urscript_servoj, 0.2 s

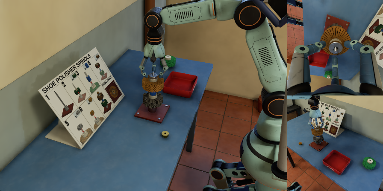R joints -9 12 83 -2 74 17, 480 72 224, 0 0 -100, 99 -13 0, 55, tips 0 -35 146, 31 18 147, -31 18 147. Torso joints 155. Camera 56 994 815, 37 -73 -58, -89 -46 0
servoj([-0.1563, 0.2013, 1.4461, -0.0300, 1.2980, 0.2918])
rq_move(157)
set_thumb([0.000, -0.035, 0.146])
set_index([0.031, 0.018, 0.147])
set_middle([-0.031, 0.018, 0.147])
set_torso([0.155])

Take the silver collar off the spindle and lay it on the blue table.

servoj([-0.1567, 0.2013, 1.4594, -0.0312, 1.2821, 0.2901])
rq_move(172)
set_thumb([0.000, -0.031, 0.146])
set_index([0.027, 0.016, 0.147])
set_middle([-0.027, 0.016, 0.147])
